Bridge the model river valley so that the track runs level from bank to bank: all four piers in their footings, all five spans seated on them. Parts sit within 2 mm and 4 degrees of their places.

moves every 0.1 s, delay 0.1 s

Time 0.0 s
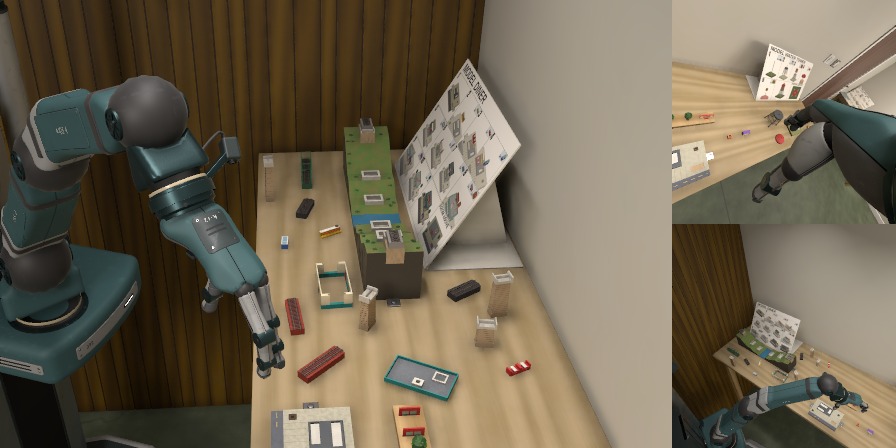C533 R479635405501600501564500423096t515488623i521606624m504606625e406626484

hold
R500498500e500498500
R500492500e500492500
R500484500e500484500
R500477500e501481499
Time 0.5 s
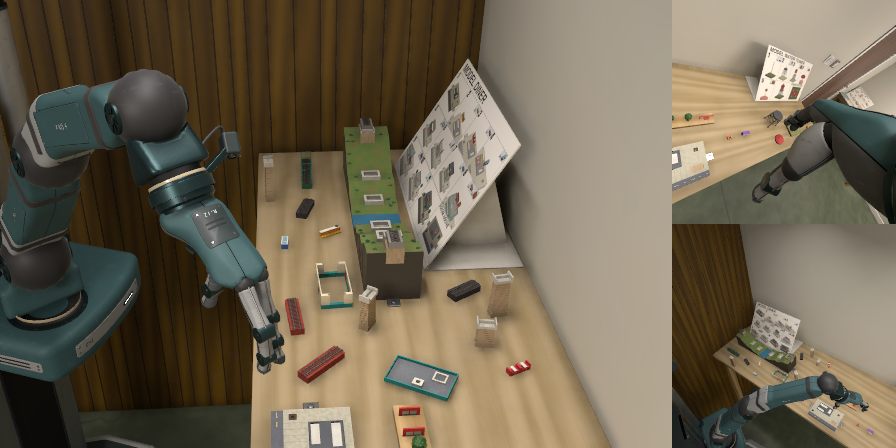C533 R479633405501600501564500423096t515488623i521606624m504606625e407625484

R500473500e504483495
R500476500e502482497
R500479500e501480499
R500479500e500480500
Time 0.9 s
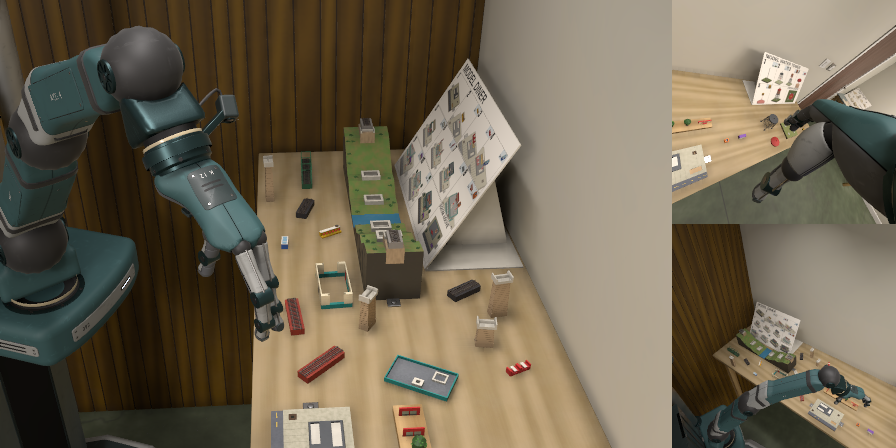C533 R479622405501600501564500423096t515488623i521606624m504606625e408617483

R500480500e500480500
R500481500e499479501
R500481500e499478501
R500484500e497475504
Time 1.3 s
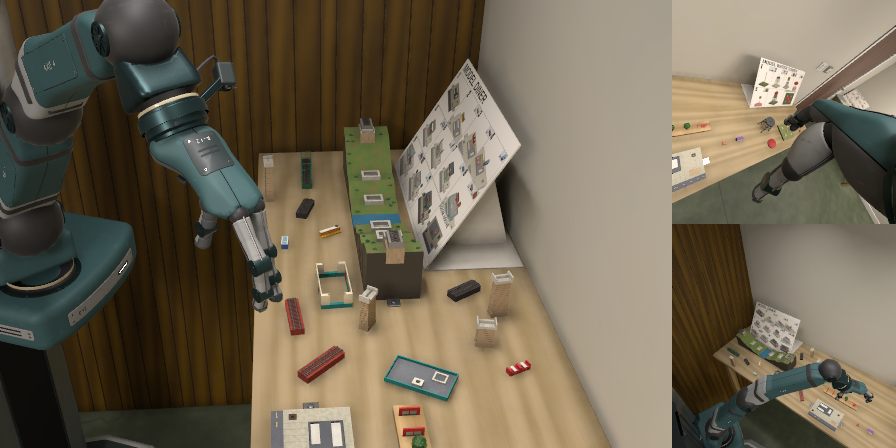C533 R479613405501600501564500423096t515488623i521606624m504606625e408608483

R500491500e496481504
hold
R500500500
hold
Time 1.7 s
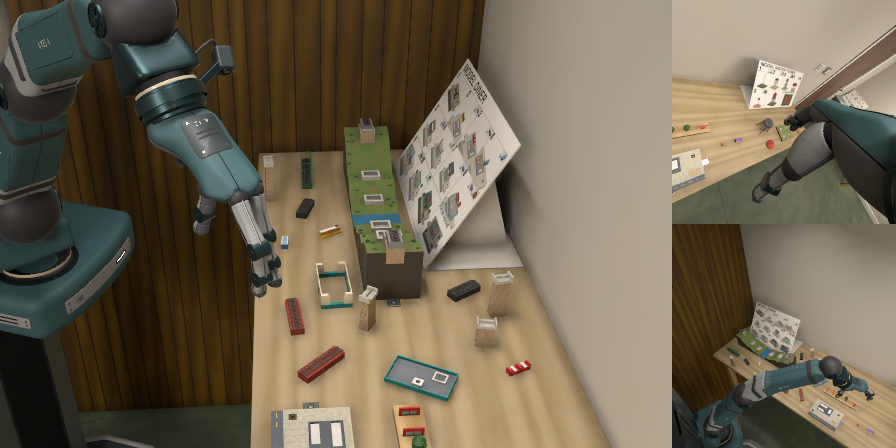C533 R479610405501600501564500423096t515488623i521606624m504606625e406601484

hold
hold
Ri499500500m500492500
Ri497500500m500470494
Ri495500500m501447474
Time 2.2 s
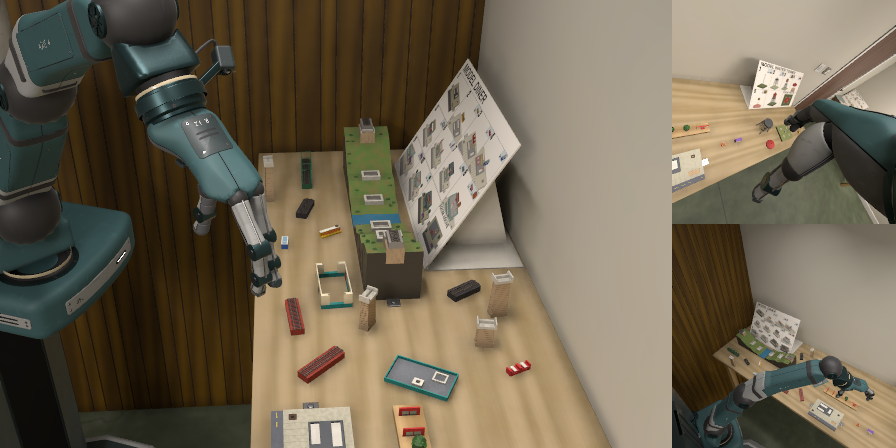C533 R479610405501600501564500423096t515488623i521606624m504601625e406601484

Ri495500500m502449453
Rm502469457
Rm501490475
Rm501498491
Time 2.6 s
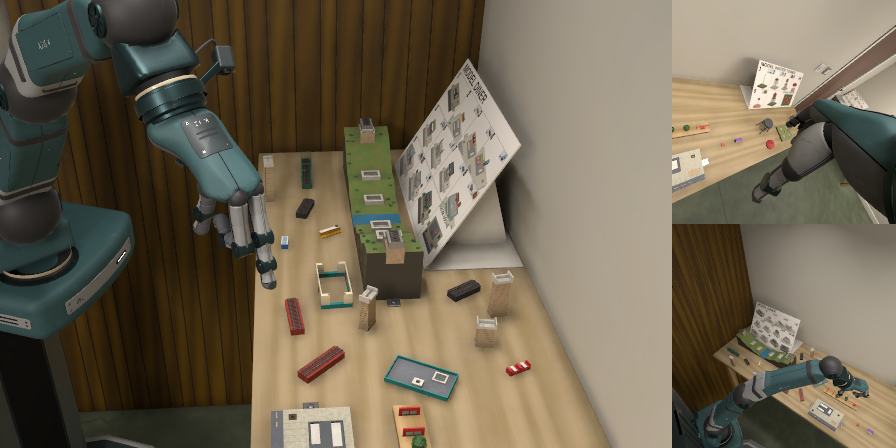C533 R479610405501600501564500423072t515488623i515605624m506544579e406601484

hold
Rm500500499
Rt500502501i500496501
R501509495t500512502i500483502
R502523488499499501500t500512501i500483501
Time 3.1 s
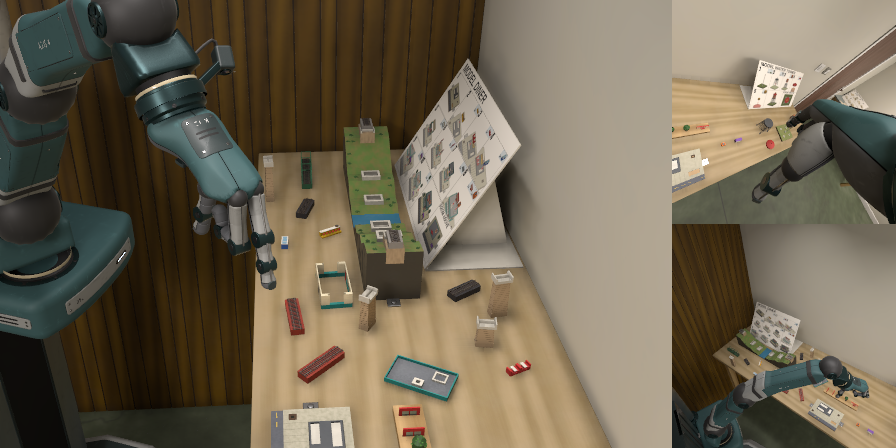C533 R479610405501600501564500423071t515488623i515604624m506544574e406601484

R503535482498499502500t500513500i500487500
R502542479498499502500t500508500i500489500
R499546480498499502500i500494500
R496547483498498502500t500503498i500495500
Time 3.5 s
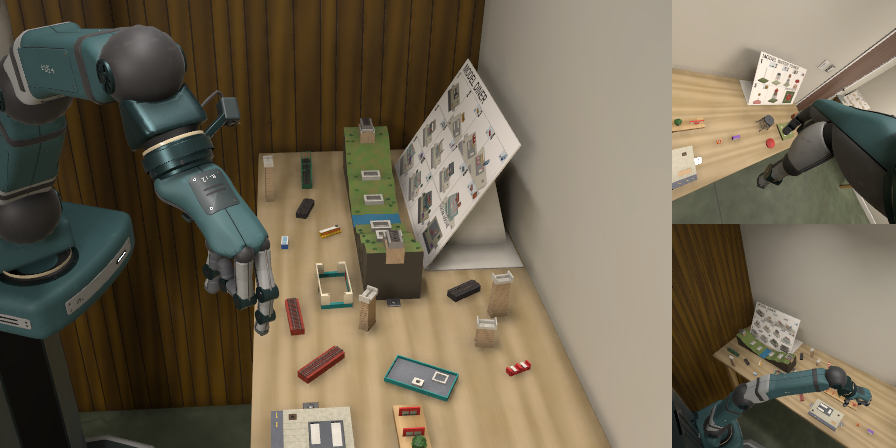C533 R480624398499600499565500424046t515504626i515586625m506544574e406601483

R493547486498498502500t500509499
R492547487498499502500t500505500i500493500m500500499
R491547489498499502500t500501500i500499500m500500499
R489548492498498502500t500505500i500495500
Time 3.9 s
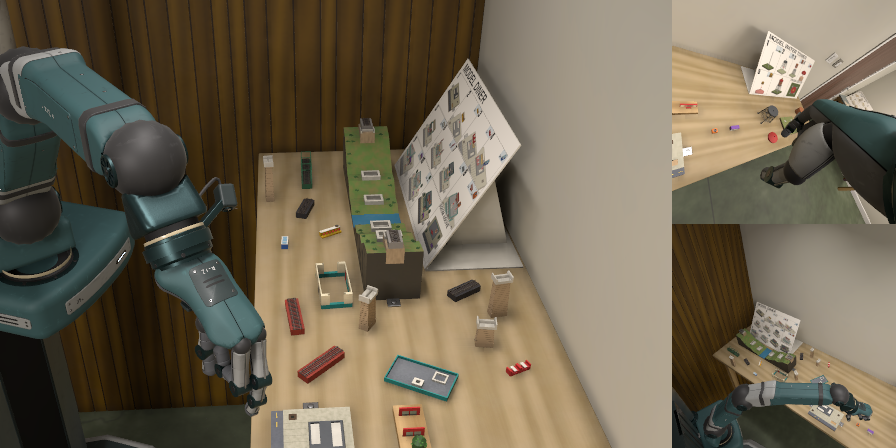C533 R477644392495600496567500426037t515510624i515580625m506544574e404601483

R489543495498499501500t500504500i500503500m500500501
R490536497498499501500m500500501
R494523498
hold
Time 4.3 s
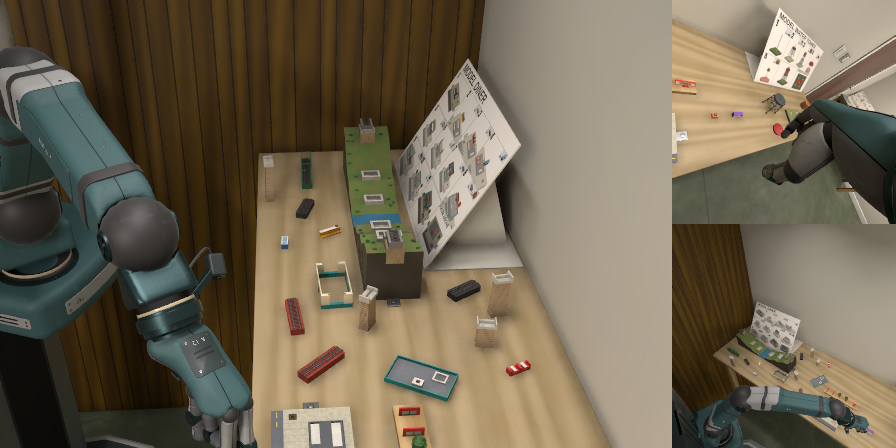C533 R473664389493600493568500427034t515513624i515580625m506544574e403600482

hold
hold
hold
R500500500 B501500504
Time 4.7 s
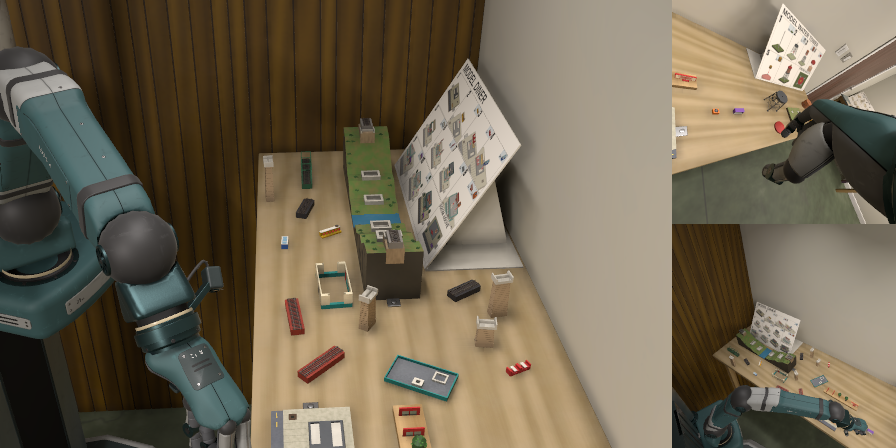C533 R472665389493599493568500427034t515513624i515580625m506544574e403600482

B502500512
B504500523
R501500501 B506500534
B509500544
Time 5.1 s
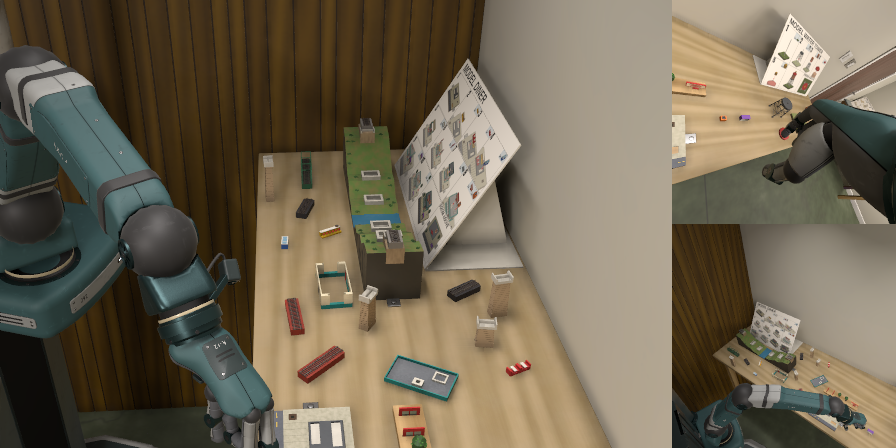C533 R480665394493600493572500430034t515513624i515580625m506544574e405600484

B510500553
B512501560
R500499501 B513501567
B514501572
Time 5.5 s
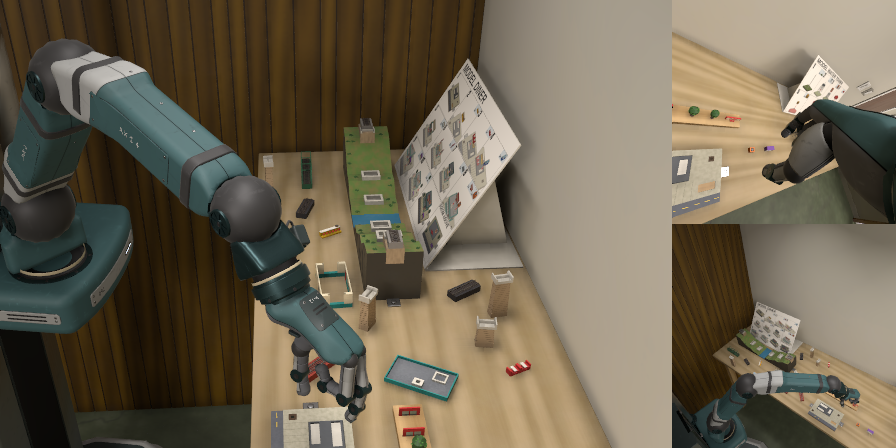C533 R505665415495600492582500443034t515513624i515580625m506544574e415600490

B514501576
R500500501 B515501579
B515501580
B515501579
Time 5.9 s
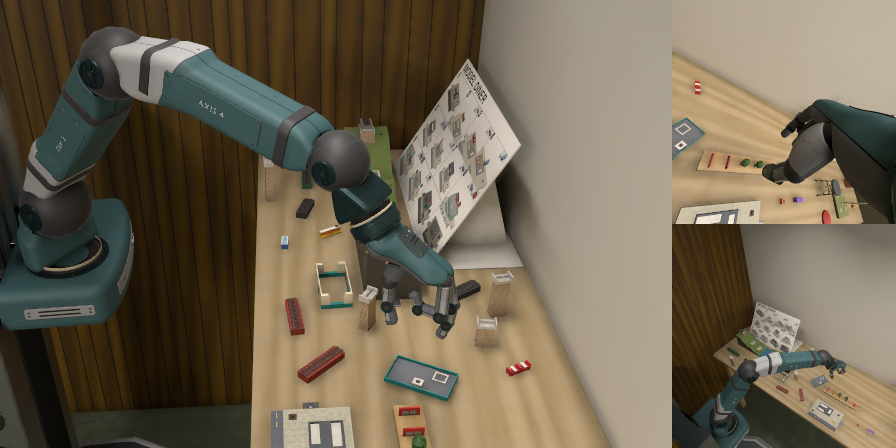C533 R533665450497600491593500464034t515513624i515580625m506544574e428600502

B515501577
B514501573
R500500500 B513501567
B512501561
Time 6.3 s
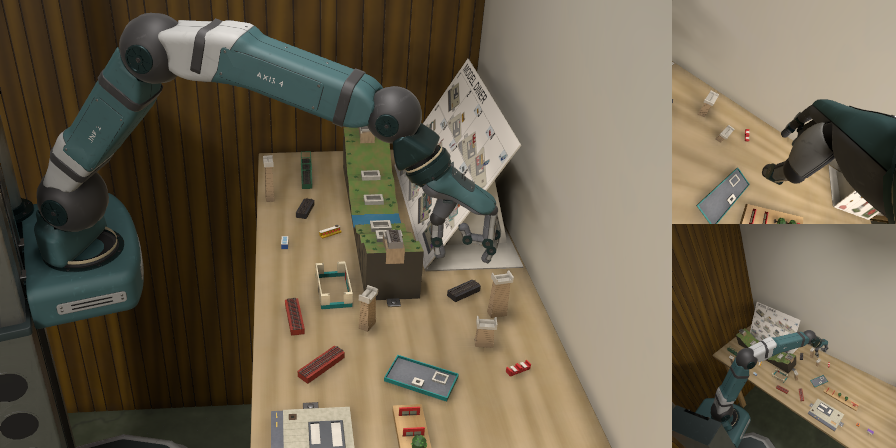C533 R552665491499600490599500486034t515513624i515580625m506544574e438600518

B510501553
R500500500 B508501544
B507501534
R500500499 B505500524
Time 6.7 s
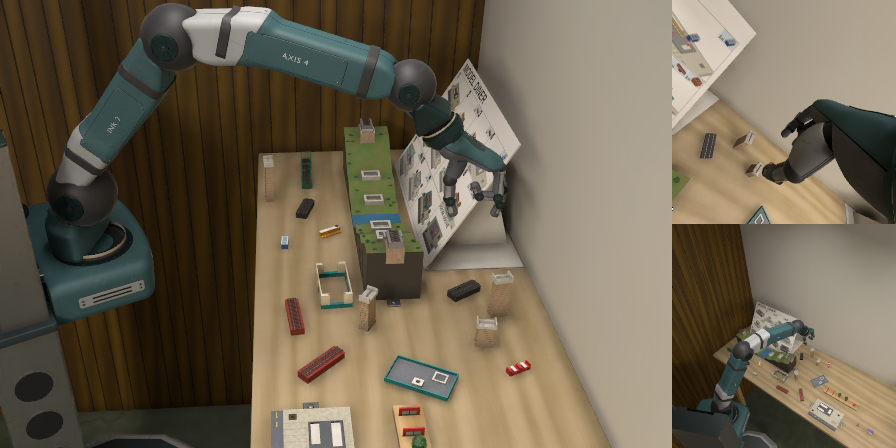C533 R559665519500599490600500501034t515513624i515580625m506544574e442600530

B503500513
R500500498
hold
R500500500
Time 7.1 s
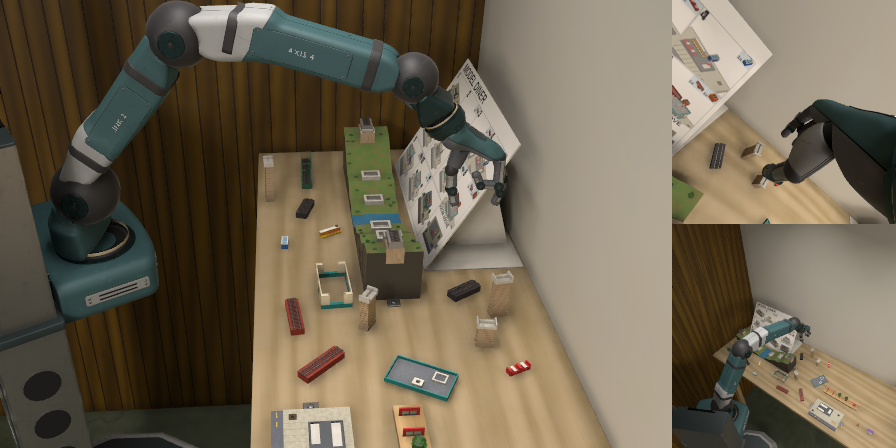C533 R560665525501599490600500504034t515513624i515580625m506544574e444600533

hold
hold
R507510498
R515522495
R522530493
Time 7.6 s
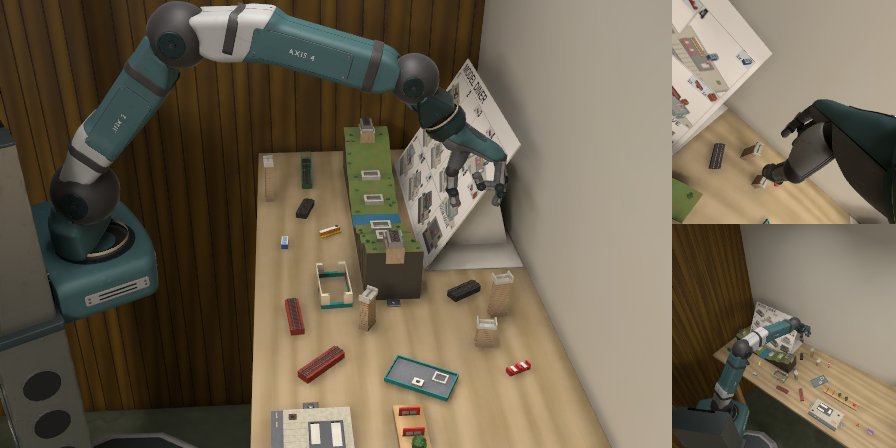C533 R561667525501599490600500504034t515513624i515580625m506544574e445601533

R524532493500500500500
R522533493
R518531494
R512527494500500499500
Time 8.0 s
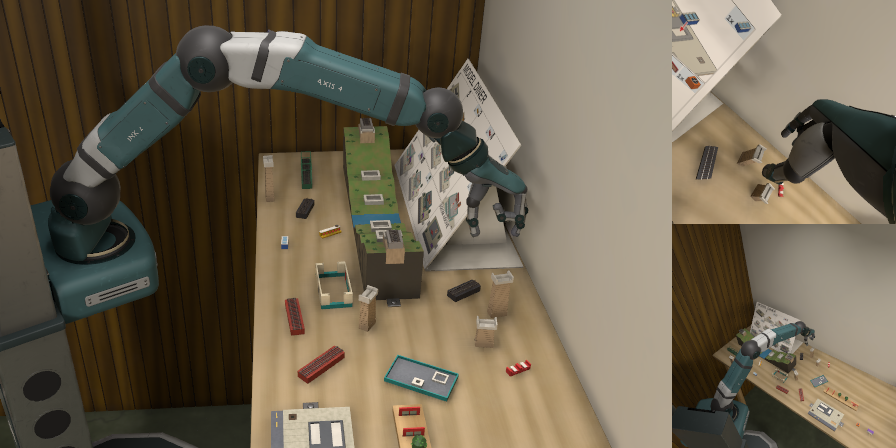C533 R571680522500599489600501504034t515513624i515580625m506544574e456611531

R507524495
R503519497
R501513498500500500500
R500506499
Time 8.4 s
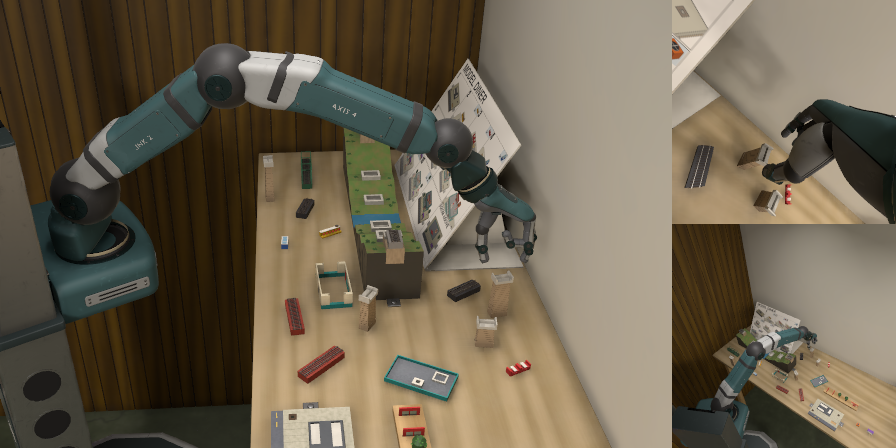C533 R574691520500599489600500504034t515513624i515580625m506544574e461616530

R500502500
hold
hold
hold
R500508500t500503500i500497500
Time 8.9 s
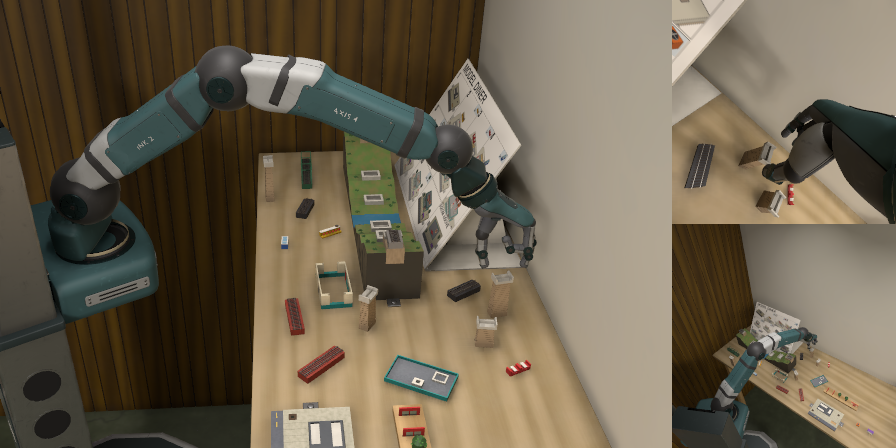C533 R574693520500599489600500504034t515513624i515580625m506544574e461616530

R500516499t500508499i500492499m500500498
R500517499500501500500t500503500i500496500m500500499
R499512499t500499500i500501500m500500501
Rm500500501
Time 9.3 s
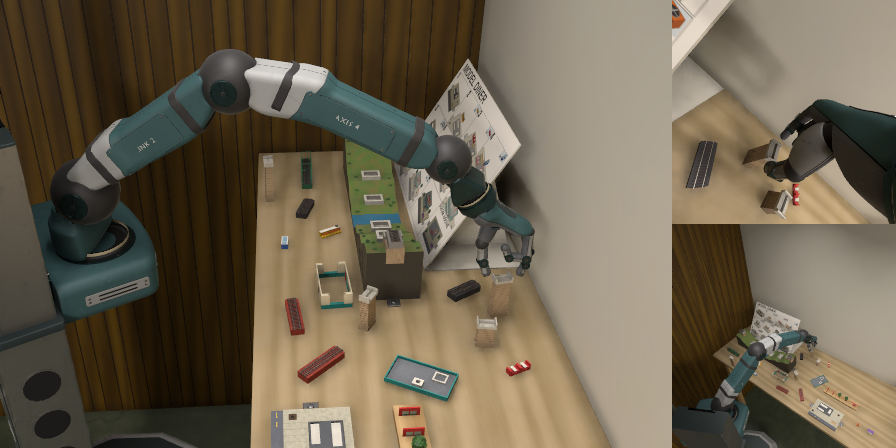C533 R575698520500599489600500503026t515518624i515575625m506544573e462618530

R500501500
hold
hold
R500500500
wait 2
Rt500506500i500495500
hold
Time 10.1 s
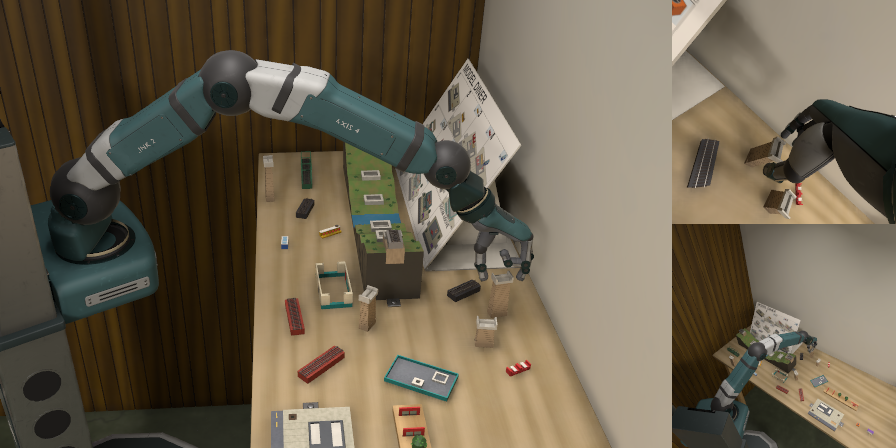C533 R574699519500599489600500503031t515515624i515578625m506544574e462618530

hold
Rt500504500i500496500
Rt500504500i500496500
Ri500496500
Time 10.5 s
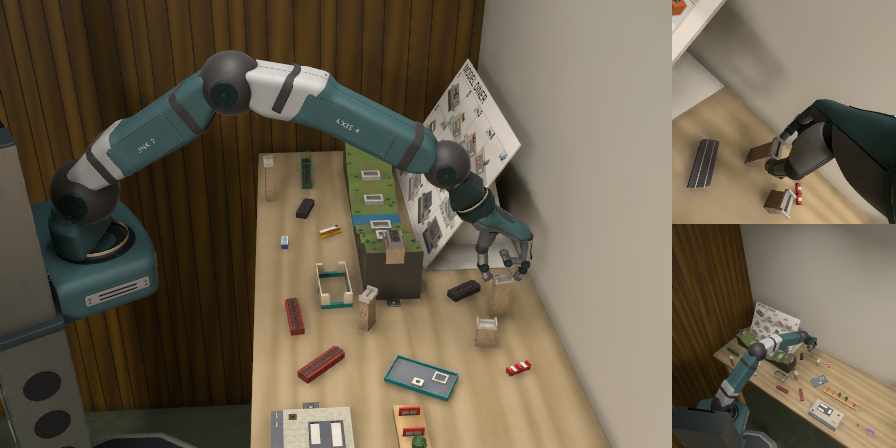C533 R574699519500599489600500503021t515522624i515572625m506544574e462618530

Rt500504500i500496500
Rt500504500i500496500
Rt499500500i500499500
Rt500503499i500496499m500500499
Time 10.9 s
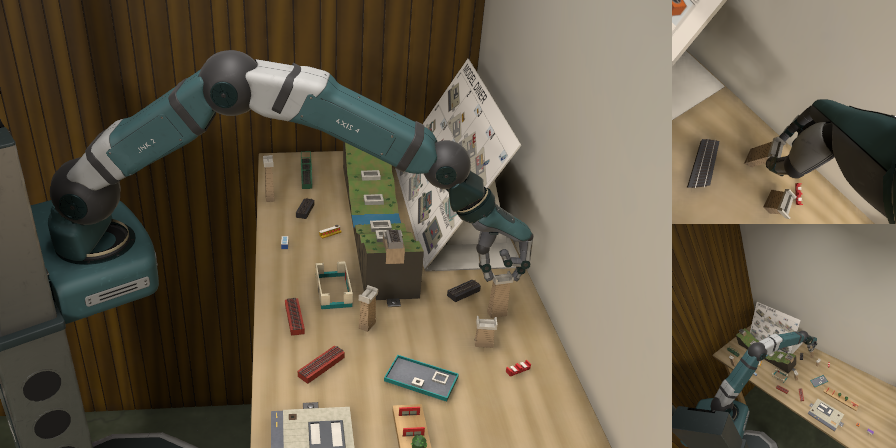C533 R574699519500599489600500503017t515524625i515569626m506544574e462618530

Rt501507498i501492498m500500497
R500498500t501510498i501490498
R500490500m500500497
R499477500t501510498m500500497
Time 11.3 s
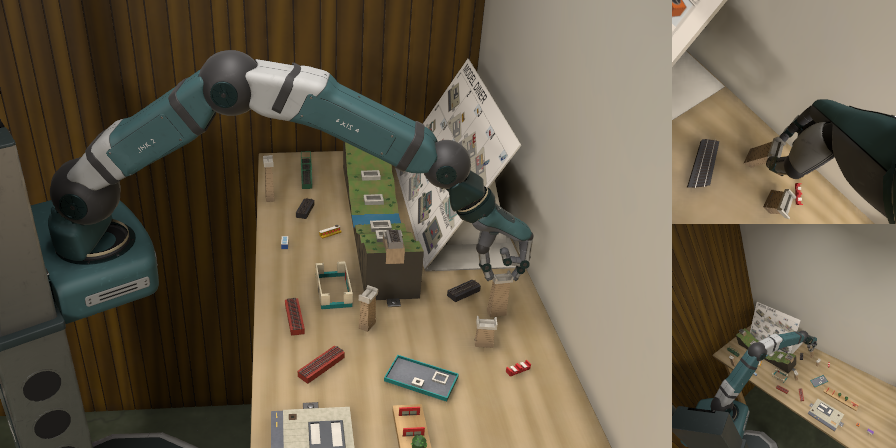C533 R574699519500599489600500503016t515525624i516568625m506544572e462618530

R493465498500501500500i501490498m500500497
R485456495m500500497
R474457491500503500500t500510498m500500497
R463465486501504500500
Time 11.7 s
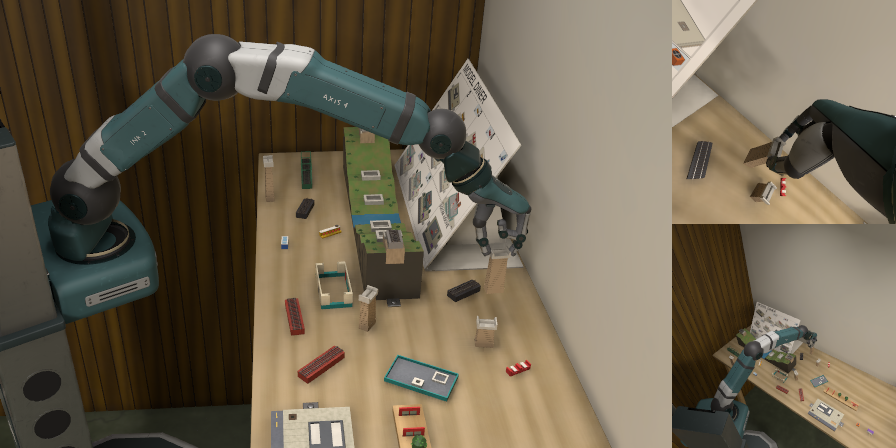C533 R570683518501599489600500502016t516525624i515568625m506544568e457612530

R455474483501505500500m500500497
R451481482501505501500
R450488482501506501500
R449495481501507501500m500501498
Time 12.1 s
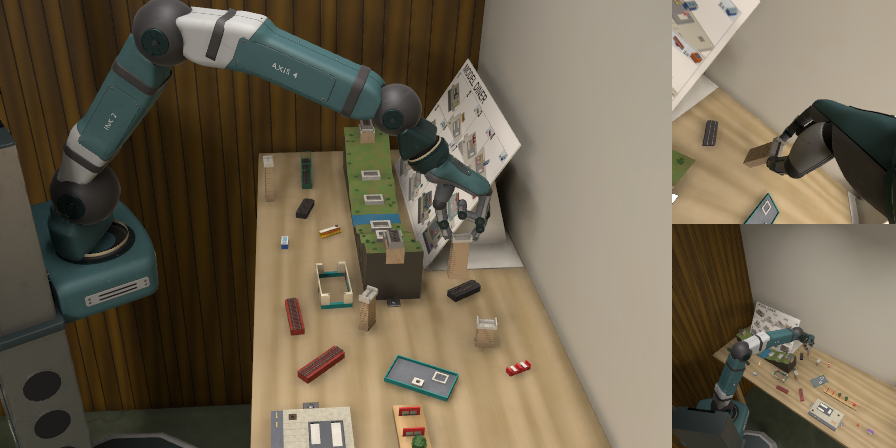C533 R551673511500600490600499494016t515525624i515568625m506544565e440598529

R447498480501507501500
R446499480501508501500
R445499479501509501500
R445500479501509501500
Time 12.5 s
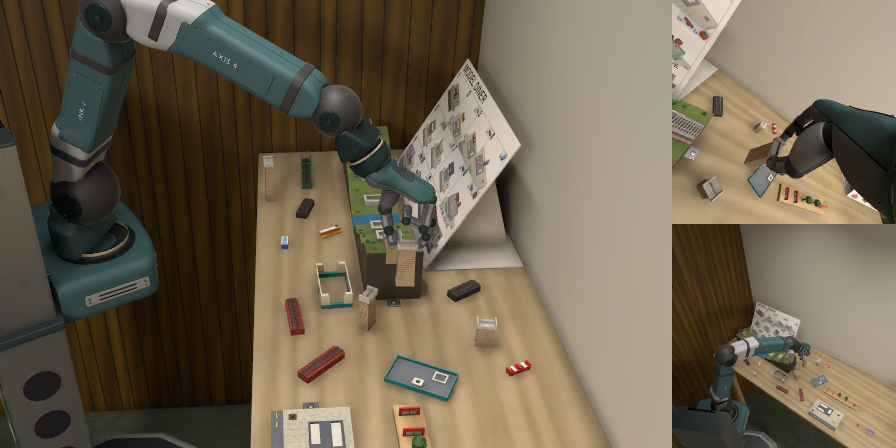C533 R528672503500600492599499483016t515525624i515568625m506545563e422590530

R447500478501510501500
R448499477501511501500
R454499476501511501500
R462500475501511501500
